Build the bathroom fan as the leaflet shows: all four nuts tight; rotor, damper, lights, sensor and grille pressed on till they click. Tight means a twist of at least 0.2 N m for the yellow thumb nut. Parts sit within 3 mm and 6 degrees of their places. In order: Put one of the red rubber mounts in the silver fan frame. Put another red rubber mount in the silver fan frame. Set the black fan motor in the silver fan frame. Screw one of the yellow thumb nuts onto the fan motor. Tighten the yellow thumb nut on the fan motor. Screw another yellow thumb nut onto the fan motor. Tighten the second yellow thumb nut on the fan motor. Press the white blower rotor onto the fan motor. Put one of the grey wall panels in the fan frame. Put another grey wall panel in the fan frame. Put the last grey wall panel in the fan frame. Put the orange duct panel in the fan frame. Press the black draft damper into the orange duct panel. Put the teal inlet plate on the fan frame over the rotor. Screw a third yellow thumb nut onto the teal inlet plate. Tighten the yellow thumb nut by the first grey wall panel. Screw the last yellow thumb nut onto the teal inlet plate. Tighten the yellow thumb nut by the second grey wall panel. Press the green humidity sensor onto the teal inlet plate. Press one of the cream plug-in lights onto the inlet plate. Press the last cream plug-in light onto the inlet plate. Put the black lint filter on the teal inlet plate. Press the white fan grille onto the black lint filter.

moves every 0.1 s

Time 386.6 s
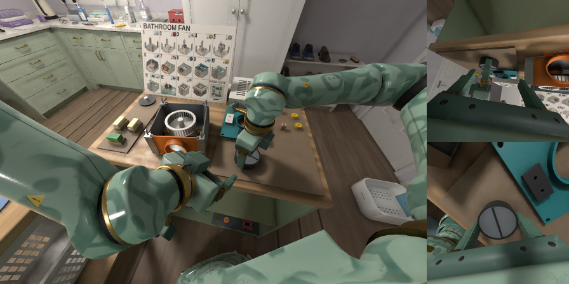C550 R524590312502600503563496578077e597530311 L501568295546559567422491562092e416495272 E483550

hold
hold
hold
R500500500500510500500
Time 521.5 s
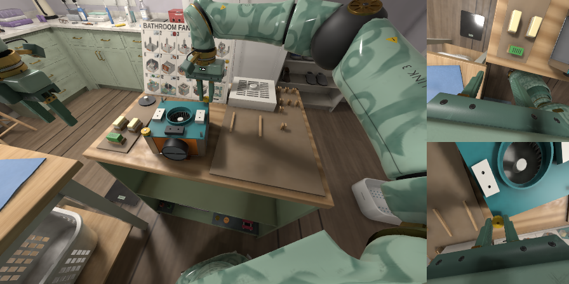C550 R492569359496600500403496526024e552513320 L395559316503600493597495477060e379509250 E483550

R500502500500509500500
R500502500500509500500
R500502499500509500500
R500501499500508500500
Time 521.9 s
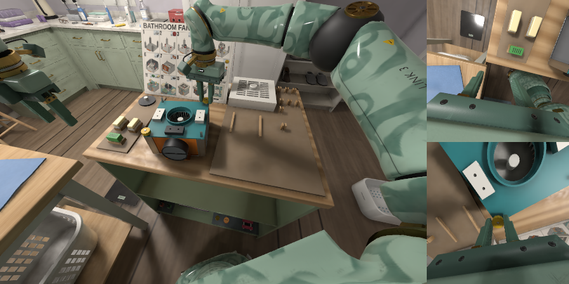C550 R491570359496600501408496538024e552514320 L395559316503600493597495477060e379509250 E483550

R500501499500505500500
hold
hold
hold
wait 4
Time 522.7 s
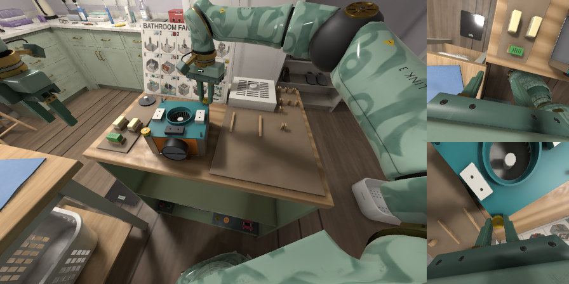C550 R491570359496600501410496543024e552514320 L395559316503600493597495477060e379509250 E483550

R500501499500510500507
R500501499500521500500
R500501499500533500500
R500501499500542500500
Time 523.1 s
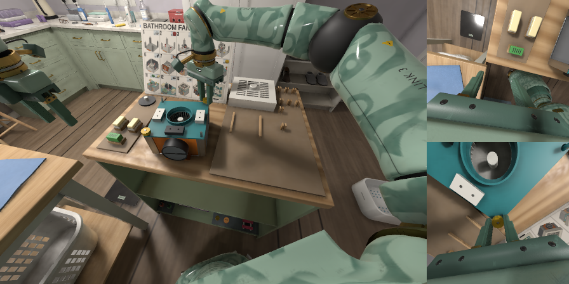C550 R491570359496600502425496566024e552514320 L395559316503600493597495477060e379509250 E483550

R501501499500547500500
R501501499500548500500
R501501499500548500500
R501501499500548500500
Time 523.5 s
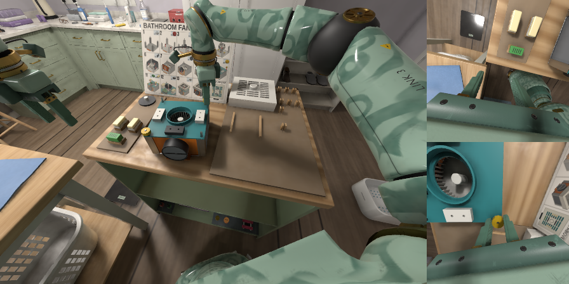C550 R491570359499600504492496600024e552516320 L395559316503600493597495477060e379509250 E483550

R501501499500548500500
R501500499500548500500
R501500498500548500500
R501500498500549500500
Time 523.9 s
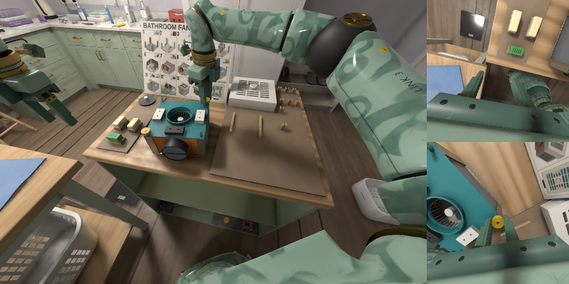C550 R491570359501600504550496586024e553517320 L395559316503600493597495477060e379509250 E483550

R501501498500548500500
R500501498500548500500
R500500498500548500500
R500500498500548500500
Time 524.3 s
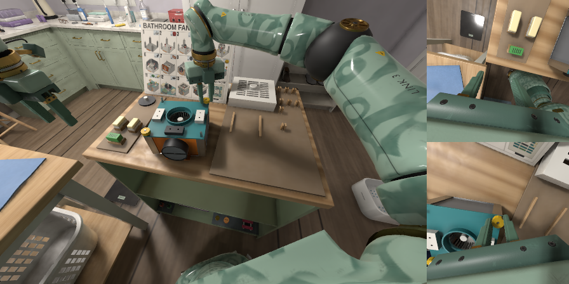C550 R491570360503600503594496533024e553519321 L395559316503600493597495477060e379509250 E483550

R500500498499548500500
R500500498499548500500
R500500498500548500500
R500500498500548500500
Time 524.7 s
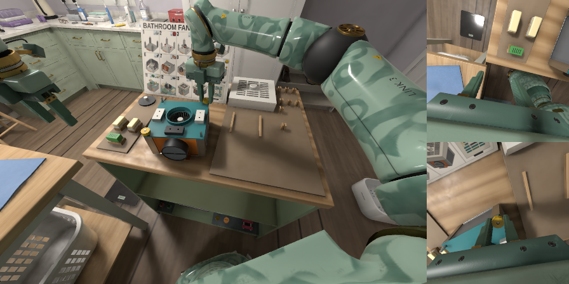C550 R491570360504600500590496457024e553520321 L395559316503600493597495477060e379509250 E483550

R500500497500548500500
R499500497500548500500e500510501
R499500497500548500500
R499500498500548501500
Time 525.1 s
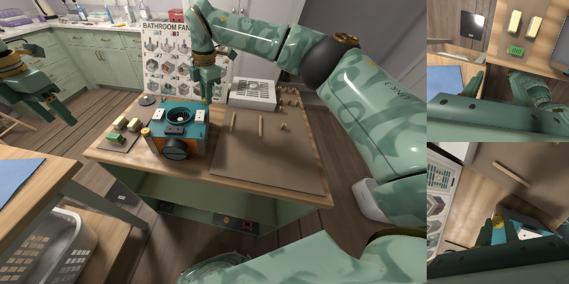C550 R492570360504600498549496413024e552523321 L395559316503600493597495477060e379509250 E483550

R499500498500548501500
R499500498500548501500
R498500498500548501500
R498500499500548501500
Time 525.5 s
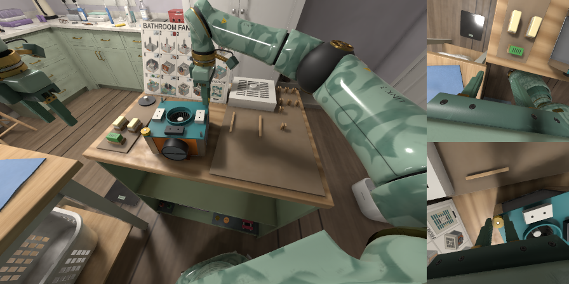C550 R492570359500600496473496404024e552526322 L395559316503600493597495477060e379509250 E483550

R498500499500548501500
R498500499500546500500
R499500499500538501500
R499500499500528501500
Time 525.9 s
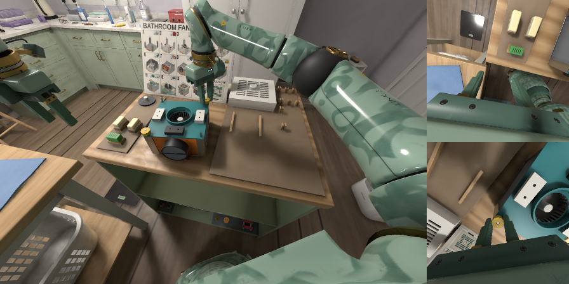C550 R492570359498600496427496432024e552529322 L395559316503600493597495477060e379509250 E483550

R499500499500515501500
hold
R499500499500501500500
hold
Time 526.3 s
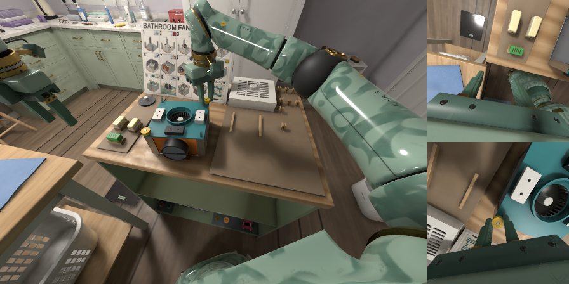C550 R492570359498600497418496443024e552529322 L395559316503600493597495477060e379509250 E483550

R499500499500500500514
R499500499500500500508
hold
hold
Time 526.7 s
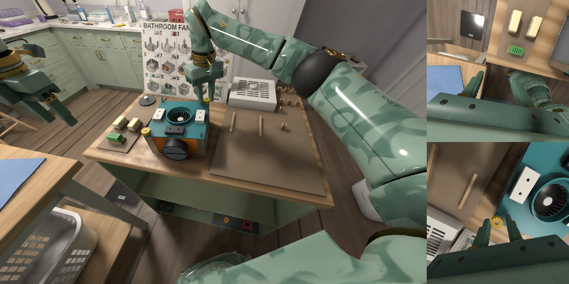C550 R492570359498600497418496443032e552530322 L395559316503600493597495477060e379509250 E483550

R501499500500498500500
R500499500500490500500
R500499499500479500500
R500499499500466501500
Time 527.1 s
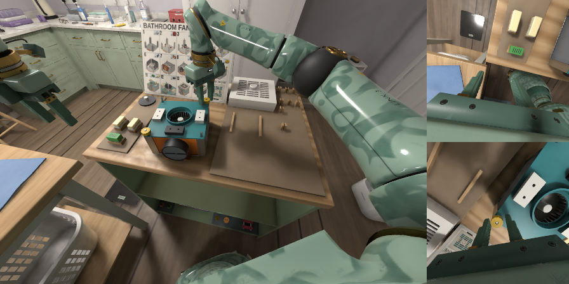C550 R491570359499600496432496427032e552529322 L395559316503600493597495477060e379509250 E483550

R500499499500457500500
R500499499500452500500
R500500499500451500500
R501500500500451500500
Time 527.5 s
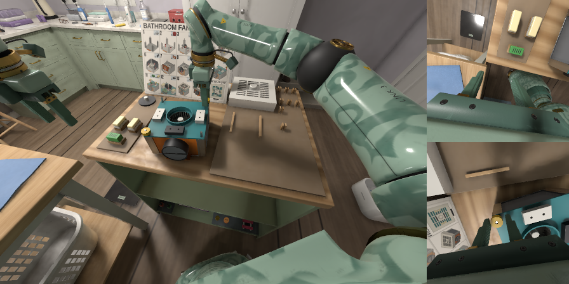C550 R491570359501600496494496400032e552526322 L395559316503600493597495477060e379509250 E483550

R501499500500451500500
R500499500500451500500
R500499500500451500500
R500499499500451500500
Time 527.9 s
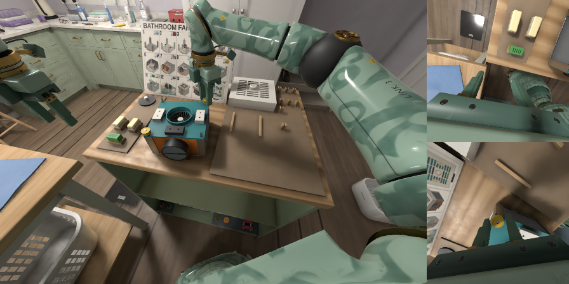C550 R491570359504600497562496421032e552523321 L395559316503600493597495477060e379509250 E483550

R500499499500451500500e500497500
R501499499500451500500
R501499499500451500500
R500499500500451500500
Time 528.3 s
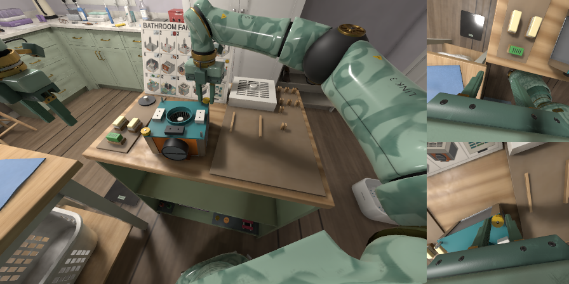C550 R491570359505600500598496482032e553520321 L395559316503600493597495477060e379509250 E483550

R500499499500451500500
R500499500500451500500
R501500500500451500500
R500500500500451500500
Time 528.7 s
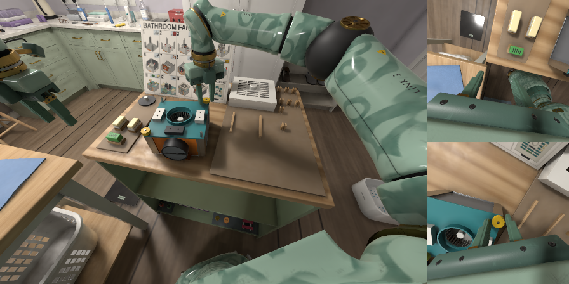C550 R491570359503600503586495551032e553518321 L395559316503600493597495477060e379509250 E483550

R500499499499451500500
R500499499500451500500
R501499500500451500500
R501499499500451500500
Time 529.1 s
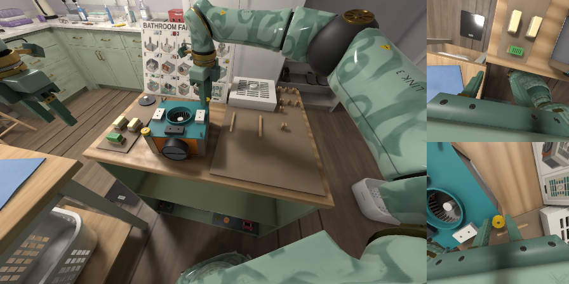C550 R491570359501600504532496595032e552516320 L395559316503600493597495477060e379509250 E483550

R500499499500450500500
R500499499500450500500
R500499500500451500500
R500499500499451500500
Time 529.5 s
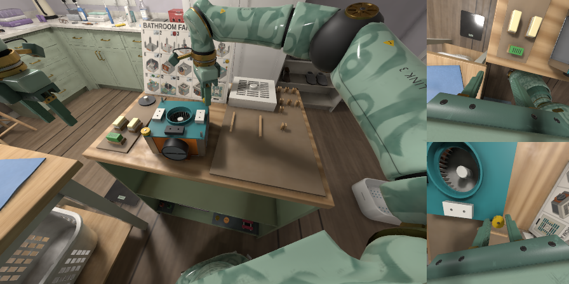C550 R491570359498600504469496595032e552514320 L395559316503600493597495477060e379509250 E483550

R500500499499452500500
R500500499500452500500
R501499499500451500500
R501499499500450500500
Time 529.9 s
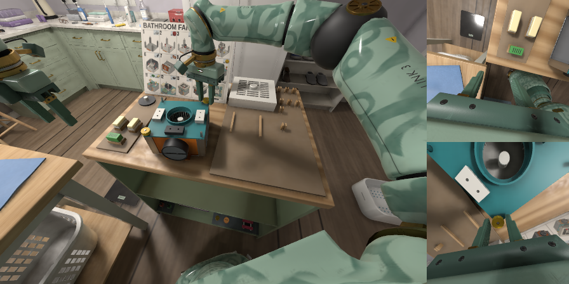C550 R492570359496600501410496543032e552513319 L395559316503600493597495477060e379509250 E483550

R500499499500453500500
R500499500500461500500
R500499500500471500500
R500499499500485500500
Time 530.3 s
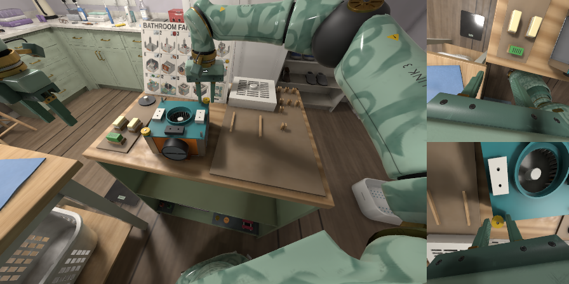C550 R492570359496600499400496493032e552512319 L395559316503600493597495477060e379509250 E483550

R500499499500495500500
hold
hold
R500500499
hold
R500500499
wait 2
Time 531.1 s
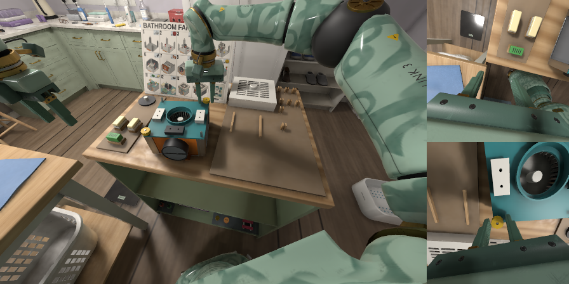C550 R491570359496600499400496491032e552512319 L395559316503600493597495477060e379509250 E483550

hold
R500500500500500500497
hold
R500499499500500500497
R501499499
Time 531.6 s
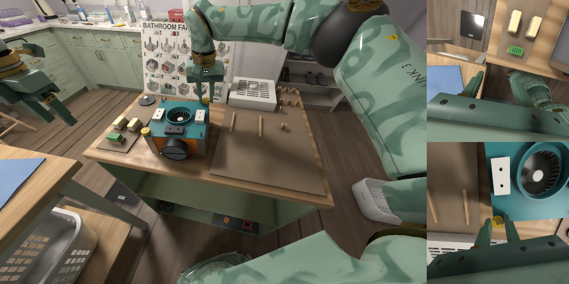C550 R491570359496600499400496491026e551512319 L395559316503600493597495477060e379509250 E483550

R500499499500500500497
hold
R499499499500500500497
hold
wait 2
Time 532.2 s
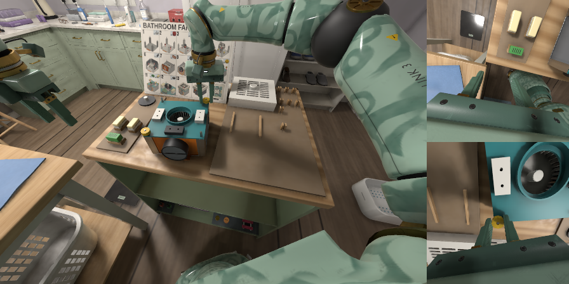C550 R492570359496600499400496492025e551512319 L395559316503600493597495477060e379509250 E483550

R499499499500510500500
R499499499500522500497
R499499499500534500500
R499499499500544500500
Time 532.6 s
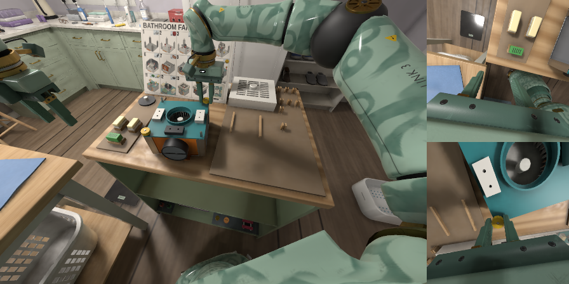C550 R491570359497600500404497528024e551512319 L395559316503600493597495477060e379509250 E483550

R500499499501549500500e502506502
R500499499501550500500
R500499500500550501500
R500499500500549501500
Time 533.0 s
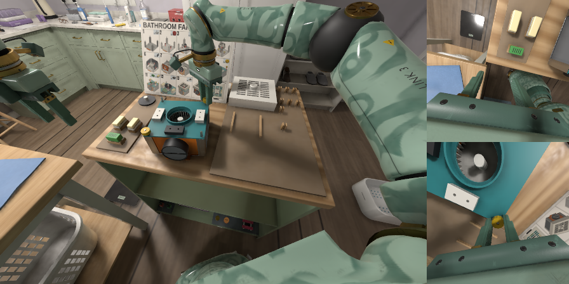C550 R491570358497600503439496579024e552514320 L396559316503600493597495477060e379508250 E483550

R500499499500549500500
R500499499501549500500
R500499499501549500500
R500499499500549500500
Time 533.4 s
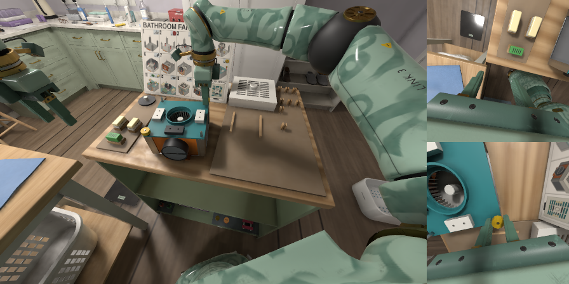C550 R491570359500600504515496599024e552515320 L396559316503600493597495477060e379508250 E483550

R500499499500549500500
R500499499500549500500
R500499499500549500500
R500499499501549500500
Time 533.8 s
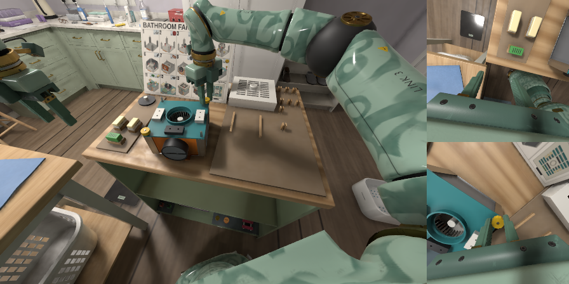C550 R491570359503600503570496571024e552517320 L395559316503600493597495477060e379508250 E483550

R500499498501549500500
R500499498500549500500
R500499498500550500500e501509501
R500499498500550500500
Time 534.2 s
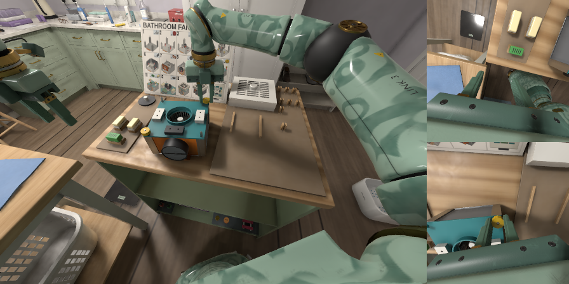C550 R491570359505600501600495498024e552519321 L395559316503600493597495477060e379509250 E483550

R500499498500549500500
R500499498500549500500
R500499498500549500500
R500499498500549500500
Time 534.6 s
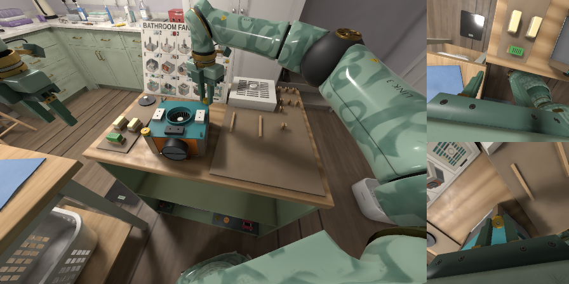C550 R491570360504600498574495432024e553522321 L395559316503600493597495477060e379509250 E483550

R499499498500549500500
R499498498500549500500
R499499498500549500500
R499499498501549500500
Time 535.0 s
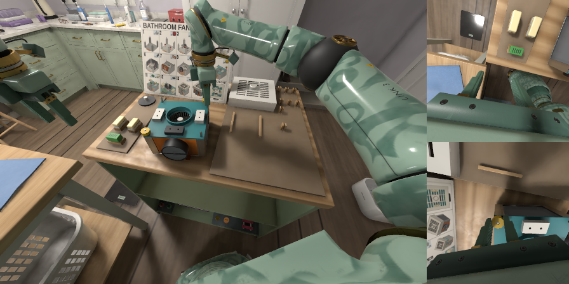C550 R492570359502600496511496401024e552524322 L395559316503600493597495477060e379509250 E483550

R499499498501549500500
R499499498500549501500
R499499499500549501500
R499499499500548501500
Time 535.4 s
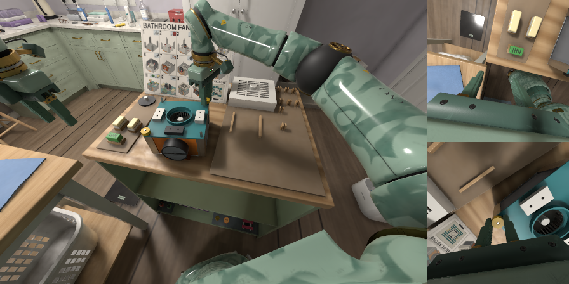C550 R492570359499600496443496418024e552527322 L395559316503600493597495477060e379509250 E483550

R499499499500539500500
R499499499500528500500
R499498499500515501500
hold
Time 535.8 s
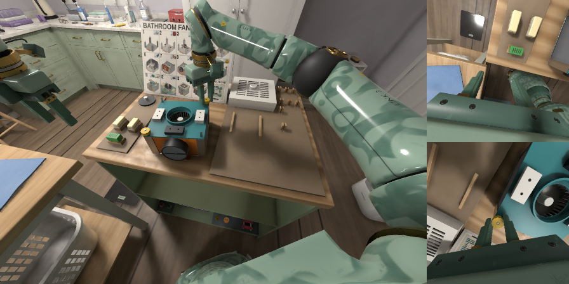C550 R492570359498600497418496443024e552529322 L395559316503600493597495477060e379509250 E483550

hold
hold
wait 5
R499499500501499500508
hold
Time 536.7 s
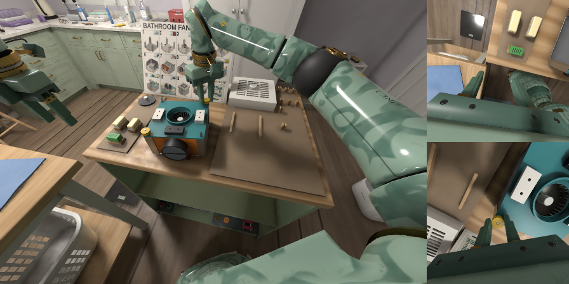C550 R492570359497600497418496443032e552529322 L395559316503600493597495477060e379509250 E483550

hold
R500499499500500500500
R501499499500495500500
R501499499500486500500
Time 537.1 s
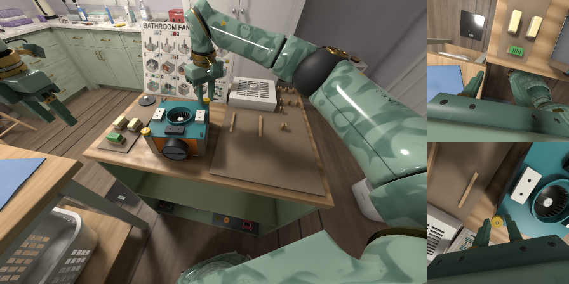C550 R492570359498600497421496439032e552529322 L395559316503600493597495477060e379509250 E483550

R500499500500474500500
R500499499500462500500e500497500
R500499499500454500500
R501500499500451500500
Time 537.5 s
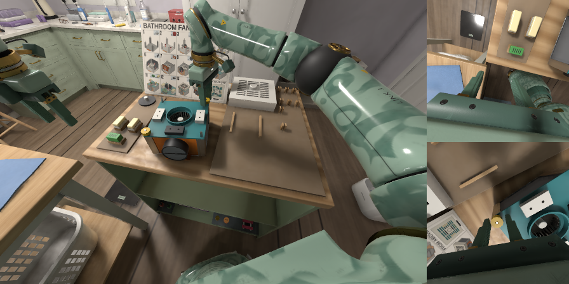C550 R491570359500600496466496406032e552527322 L395559316503600493597495477060e379509250 E483550

R501499500500451500500
R501499499500451500500
R500499499500451500500
R500499499500451500500
